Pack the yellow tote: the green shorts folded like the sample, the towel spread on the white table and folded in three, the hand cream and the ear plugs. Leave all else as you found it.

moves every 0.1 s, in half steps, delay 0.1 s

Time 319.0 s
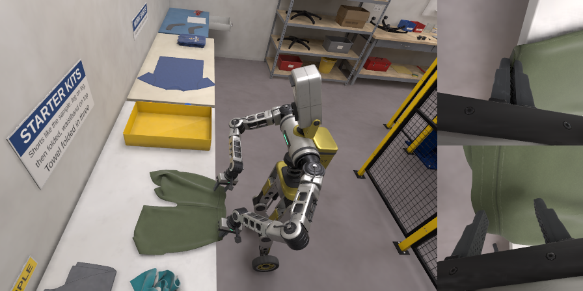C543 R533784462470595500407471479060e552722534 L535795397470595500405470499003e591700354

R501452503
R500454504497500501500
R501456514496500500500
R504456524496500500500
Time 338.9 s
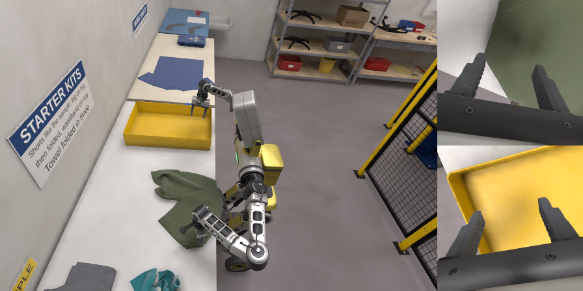C543 R491739572486598485401485501070e557722603 L505787390500600500470500595060e560725344

L496524502
L495534504
L495536504
L495534504
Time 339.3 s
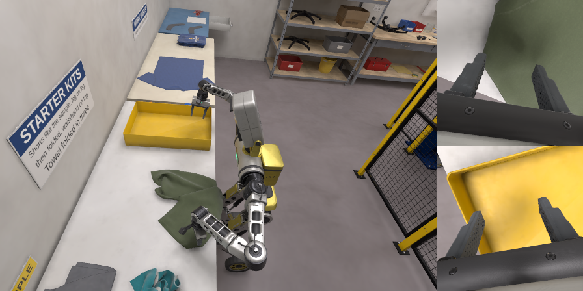C543 R491739572485598485401485501070e557722603 L504793391500600500470500595060e558725344

L496528502
L499516502
L500506500498500499500
hold
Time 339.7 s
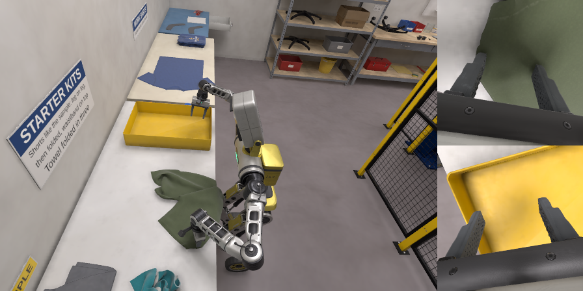C543 R491739572485598485401485501070e557722603 L504797391500600500470500595060e556725344

hold
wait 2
L500502500
L500504500
L500506500
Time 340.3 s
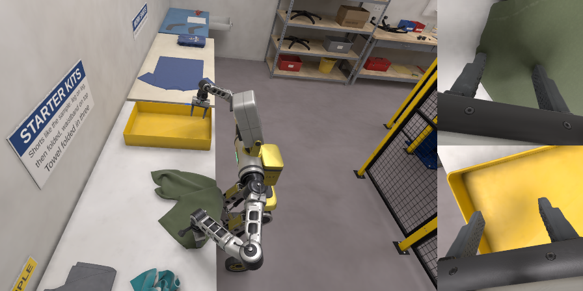C543 R491739572485598485401485501070e557722603 L504798391500600499470501595060e555725344

L500508500
L500508500
L500506500
L500506500
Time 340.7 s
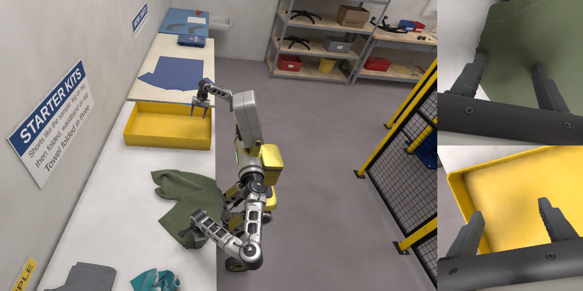C543 R491739572485598485401485501070e557722603 L504799391500600499470501595060e555725344

hold
hold
L502504501502500501493
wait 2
L500506500
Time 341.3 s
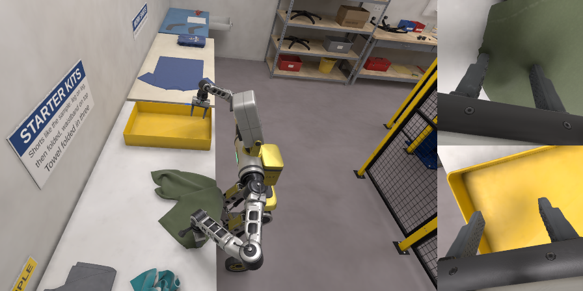C543 R491739572485598485401485501070e557722603 L504799391500600499470501595054e555725344

L500506500501500498495
L500504500
L500504500500500500494
hold
